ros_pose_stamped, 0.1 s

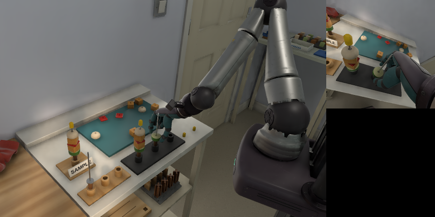R 444 6 79, 14 27 -95, 89 -45 0, 29, tips 15 16 124, 15 78 126, 6 44 73, -10 41 62, -21 38 57. Camera 158 738 710, 29 -78 -55, -91 -40 9
pose: {position: {x: 0.4443, y: 0.0061, z: 0.0794}, orientation: {x: -0.841, y: -0.519, z: -0.129, w: 0.079}}
gripper: {position: 0.0292}
thumb: {thumb_x: 0.0147, thumb_y: 0.0164, thumb_z: 0.1243}
index: {index_x: 0.0152, index_y: 0.0775, index_z: 0.1256}
middle: {middle_x: 0.0059, middle_y: 0.0435, middle_z: 0.0727}
ring: {ring_x: -0.0100, ring_y: 0.0410, ring_z: 0.0623}
little: {little_x: -0.0210, little_y: 0.0383, little_z: 0.0569}

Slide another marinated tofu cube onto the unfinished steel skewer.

pose: {position: {x: 0.4474, y: -0.0151, z: 0.0933}, orientation: {x: -0.836, y: -0.526, z: -0.131, w: 0.083}}
gripper: {position: 0.0294}
thumb: {thumb_x: 0.0147, thumb_y: 0.0165, thumb_z: 0.1243}
index: {index_x: 0.0152, index_y: 0.0777, index_z: 0.1256}
middle: {middle_x: 0.0059, middle_y: 0.0436, middle_z: 0.0738}
ring: {ring_x: -0.0100, ring_y: 0.0411, ring_z: 0.0642}
little: {little_x: -0.0205, little_y: 0.0383, little_z: 0.0571}
